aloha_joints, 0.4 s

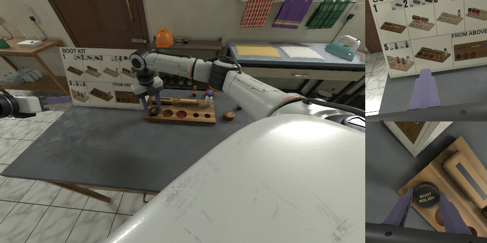R joints 79 30 -77 64 78 -92 38, 587 -234 836, 0 0 -100, -9 -100 0, 54. L joints 74 20 -61 50 88 -45 -30, 769 65 954, 59 -60 -54, -71 -70 0, 0. Torso joints 314. Base. Head -40 49. Camera 130 -50 1281, 51 -42 -75, -64 -77 0
[1.283, 0.344, -1.056, 0.878, 1.537, -0.778, -0.522, 0.00, 1.374, 0.527, -1.348, 1.122, 1.362, -1.604, 0.662, 0.42, 0.314, 0.000, 0.000, 0.000, -0.698, 0.849]

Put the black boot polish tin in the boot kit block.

[1.283, 0.344, -1.056, 0.878, 1.537, -0.778, -0.522, 0.00, 1.374, 0.528, -1.348, 1.123, 1.362, -1.605, 0.662, 0.51, 0.314, 0.000, 0.000, 0.000, -0.697, 0.850]
